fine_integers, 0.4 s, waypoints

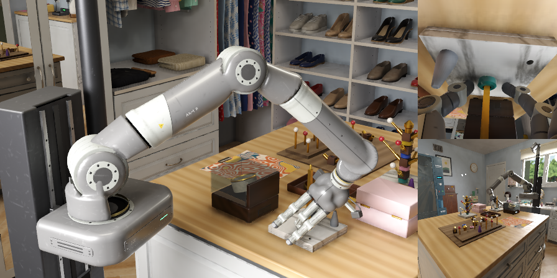R 395 498 46, -51 19 -84, -32 -95 -2, 47, tips 0 -35 176, 30 123 158, 0 35 178, -30 122 160. Base. Camera 827 -928 823, -44 83 -34, 89 46 -2
39479,49770,4565,-28777,4676,8397,4665,0,-3466,17598,3034,12346,15817,0,3529,17785,-3034,12171,15971,0,0,0

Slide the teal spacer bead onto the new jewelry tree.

39417,49768,7351,-28773,4673,8394,4394,0,-3435,17596,3034,12546,15617,0,3229,17785,-3034,12593,15552,-3,0,-7
